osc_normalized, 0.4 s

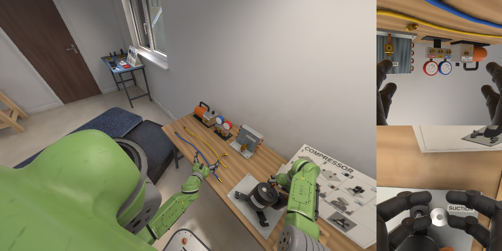R 615 -188 67, 7 -1 -100, -18 -98 0, 16, tips 18 -16 131, 18 16 130, -18 18 132, -18 -18 132. L 503 215 123, 93 17 -31, -18 98 -1, 126, tips 18 71 147, 18 -71 147, -18 -71 147, -18 71 146. Base. Camera 98 51 821, 57 44 -69, 61 -79 0

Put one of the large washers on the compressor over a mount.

[-0.060, 0.206, -0.045, -0.008, 0.009, -0.087, 0.75, 0.000, 0.000, 0.000, 0.000, 0.000, 0.000, 0.000, -0.013, -0.007, 0.000, 0.009, -0.013, 0.000, 0.000, 0.000, 0.000, 0.000, 0.000, -0.99, 0.000, 0.000, 0.000, 0.000, 0.000, 0.000, 0.000, 0.000, 0.000, 0.000, 0.000, 0.000, 0.000, 0.000, 0.000]
